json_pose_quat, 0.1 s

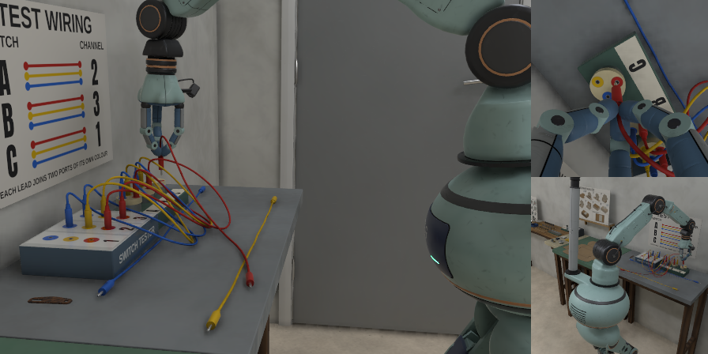R 583 -171 124, 5 0 -100, -49 87 -3, 0, tips 0 -10 147, 6 4 148, -5 3 147. Base. Camera 224 885 308, 13 -97 -22, -99 -14 0
{"arm": {"position": [0.583, -0.171, 0.124], "rotation": [0.025, -0.254, 0.967, -0.007], "gripper": 0.000, "thumb": [0.000, -0.010, 0.147], "index": [0.006, 0.004, 0.148], "middle": [-0.005, 0.003, 0.147]}, "base": [0.000, 0.000, 0.000]}

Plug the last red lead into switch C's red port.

{"arm": {"position": [0.583, -0.171, 0.119], "rotation": [0.024, -0.254, 0.967, -0.007], "thumb": [0.000, -0.003, 0.144], "index": [-0.003, -0.002, 0.142], "middle": [0.003, -0.002, 0.142]}}
